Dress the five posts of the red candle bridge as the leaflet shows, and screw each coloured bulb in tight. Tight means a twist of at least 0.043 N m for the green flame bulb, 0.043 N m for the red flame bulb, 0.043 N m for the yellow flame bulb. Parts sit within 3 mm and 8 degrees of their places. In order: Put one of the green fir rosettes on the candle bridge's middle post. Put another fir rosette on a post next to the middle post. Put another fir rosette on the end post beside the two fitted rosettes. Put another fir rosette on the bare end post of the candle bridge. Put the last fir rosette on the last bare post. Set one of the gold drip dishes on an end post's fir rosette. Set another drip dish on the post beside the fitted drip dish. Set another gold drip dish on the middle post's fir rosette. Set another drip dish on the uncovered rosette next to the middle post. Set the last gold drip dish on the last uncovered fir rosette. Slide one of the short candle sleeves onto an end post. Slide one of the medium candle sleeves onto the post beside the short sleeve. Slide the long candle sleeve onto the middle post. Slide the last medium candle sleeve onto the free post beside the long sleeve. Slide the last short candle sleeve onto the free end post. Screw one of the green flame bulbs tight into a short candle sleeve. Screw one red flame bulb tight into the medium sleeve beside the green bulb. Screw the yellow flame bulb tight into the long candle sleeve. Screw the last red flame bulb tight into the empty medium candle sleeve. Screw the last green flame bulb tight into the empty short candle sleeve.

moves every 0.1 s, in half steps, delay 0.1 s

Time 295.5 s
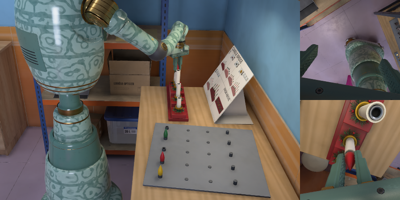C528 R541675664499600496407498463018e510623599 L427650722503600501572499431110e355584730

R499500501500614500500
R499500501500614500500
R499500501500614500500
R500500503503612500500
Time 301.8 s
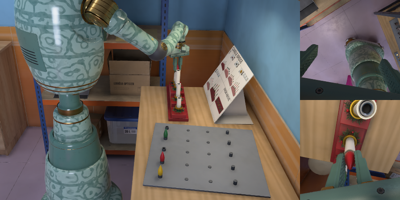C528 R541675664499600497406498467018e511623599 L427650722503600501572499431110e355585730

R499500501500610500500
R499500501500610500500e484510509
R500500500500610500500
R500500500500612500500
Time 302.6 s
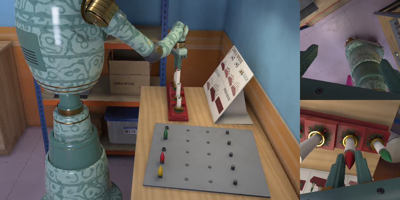C528 R541675665497600501481498598019e505627603 L427650722503600501572499431110e355584730

R497500500500552500500
R499500501500526500500
hold
hold
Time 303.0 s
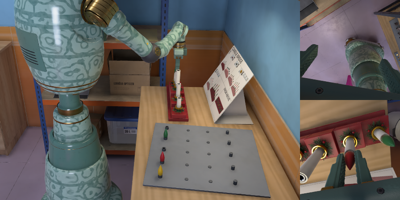C528 R541675665497600502505498600018e504627603 L427650722503600501572499431110e355584730

R500500500500500500515
R500500500500500500514
hold
hold
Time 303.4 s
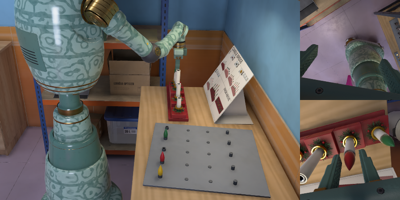C528 R541675665497600502505498600032e504627604 L427650723503600501572499431110e355584730

hold
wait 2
R500476500
R499452499
R497426495
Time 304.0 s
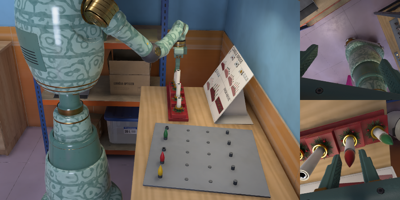C528 R541670665497600502505498600032e504627604 L427650723503600501572499431110e355584730

R495418482e510494495
R489444447500496500500e531504445
R484482410500492500500e551508387
R477506388499490501500e555500358
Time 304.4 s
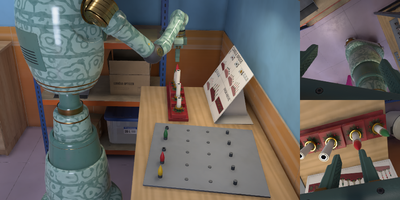C528 R538659655499600503502497600032e509627593 L427650723503600501572498431110e355584730

R472514384497490503500e546490356
R470518387497490503500
R471520388499490504500
R476518389499490504500
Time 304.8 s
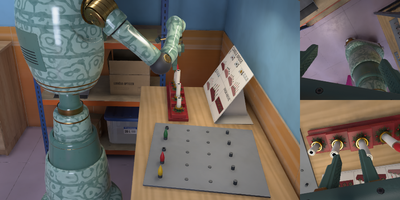C528 R533662632498600503495497600032e514627564 L427650723503600501572498431110e355585730

R478518386497490503500e474500388
R478518386499490501500e462502393
R480520388499490501500e453498393
R480522388499490501500e443496398
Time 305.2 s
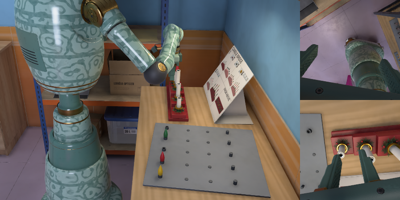C528 R528666608497600503487497599032e506627541 L427650722503600501572498431110e355585730

R480524388499490501500e430496405
R481524389499490501500e419500417
R481522389497490500500e408502428
R484522389497490500500e399506442
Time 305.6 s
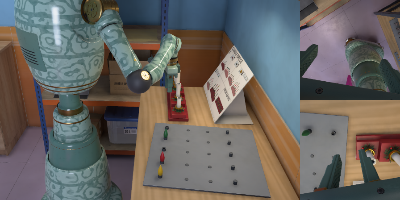C528 R524670585497600503480496598032e488628523 L427650722503600501572498431110e355585730

R484524389497490500500e394506453
R483524388497490500500e395504465
R484522386497490500500e397502474
R487524383497490500500e404502484
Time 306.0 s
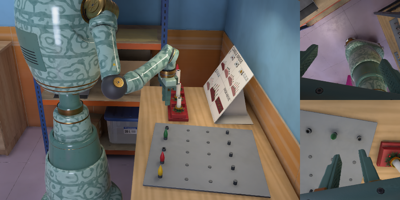C528 R520675562496600503473496596032e466629516 L427650722503600501572498431110e355584730

R490524386499490499500e416500492
R491524387499490499500e428498497
R490524386497490500500e439496499
R488524387497490500500e450496501
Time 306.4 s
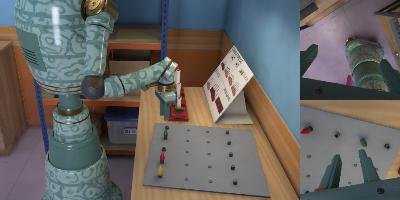C528 R518680539496600502466497594032e450629515 L427650722503600501572498431110e355584730

R490524386499490499500e460496502
R491524387499490499500e472496502
R491526387497490500500e482496500
R491530387497490500500e493496499
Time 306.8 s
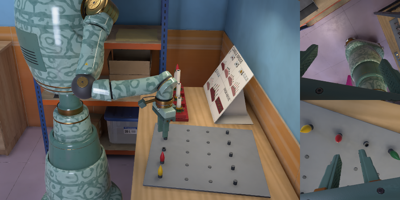C528 R516685515496600502459497591032e444628515 L427650722503600501572498431110e355584730

R491532393499492499500e500498497
R492532407499492499500e506500500
R493532427499494499500
R496528451499496499500
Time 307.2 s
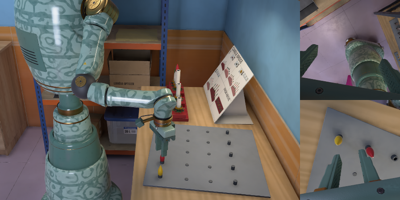C528 R514692496496600502454497589032e446628515 L427650722503600501572498431110e355584730

R498524472
R501514487
hold
hold
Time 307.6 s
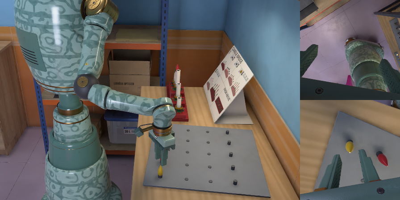C528 R514695492497600501453497588032e447628515 L427650722503600501572499431110e355584730

hold
R499518499
R499536499
R497548500
R497550500
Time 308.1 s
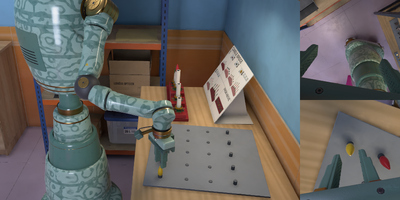C528 R514700492496600501453497588032e448630517 L427650722503600501572499431110e355584730

R499542499
R500528500
R500512500
hold
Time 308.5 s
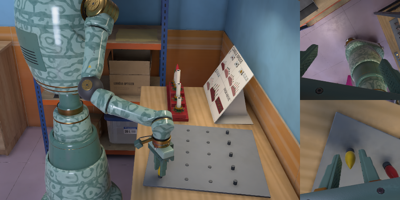C528 R514708492496600501453497588032e450632519 L427650722503600501572499431110e355584730

hold
R499500499500498500482
hold
hold
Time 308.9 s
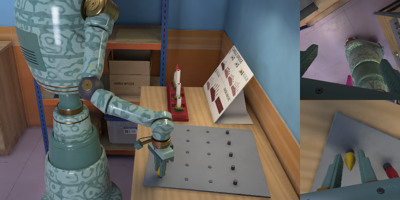C528 R513708492496600501452497588018e450632519 L427650722503600501572499431110e355584730

hold
hold
R500498500500500500494
hold
hold
R500500500
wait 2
R500478500
R501456501e488492492
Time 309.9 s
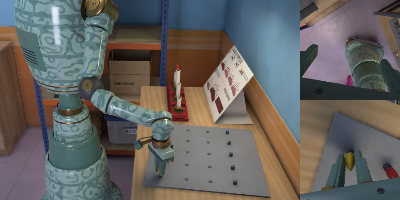C528 R514707492497600501452498588018e449631518 L427650722503600501572499431110e355584730

R502434515500490500500e482486487
R505420534500478500500e479480481
R507422558500460500500
R514436580501442501500
